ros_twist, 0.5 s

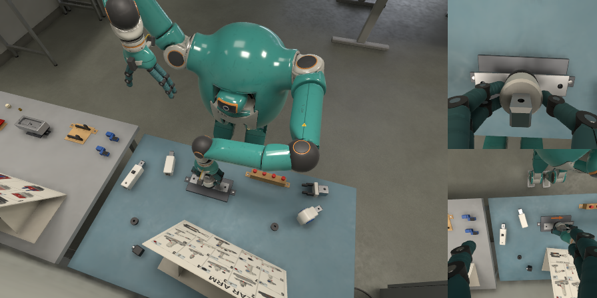R 290 -233 427, 0 0 -100, 0 100 0, 126, tips 0 -75 146, 12 74 147, -12 74 147. L 394 -32 84, 1 1 -100, -2 -100 -1, 45, tips 0 31 145, 12 -32 146, -12 -30 146. Base. Camera 760 155 967, -50 -16 -85, -28 96 -1

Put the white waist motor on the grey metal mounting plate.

right_twist: {linear: {x: 0.000, y: 0.000, z: 0.000}, angular: {x: 0.00, y: 0.00, z: 0.00}}
right_gripper: {position: 0.126}
right_thumb: {thumb_x: 0.000, thumb_y: 0.000, thumb_z: 0.000}
right_index: {index_x: 0.000, index_y: 0.000, index_z: 0.000}
right_middle: {middle_x: 0.000, middle_y: 0.000, middle_z: 0.000}
left_twist: {linear: {x: -0.006, y: -0.001, z: -0.018}, angular: {x: 0.00, y: 0.00, z: -0.01}}
left_gripper: {position: 0.030}
left_thumb: {thumb_x: 0.000, thumb_y: 0.000, thumb_z: 0.000}
left_index: {index_x: 0.000, index_y: 0.000, index_z: 0.000}
left_middle: {middle_x: 0.000, middle_y: 0.000, middle_z: 0.000}
cmd_vel: {linear: {x: 0.000, y: 0.000}, angular: {z: 0.000}}
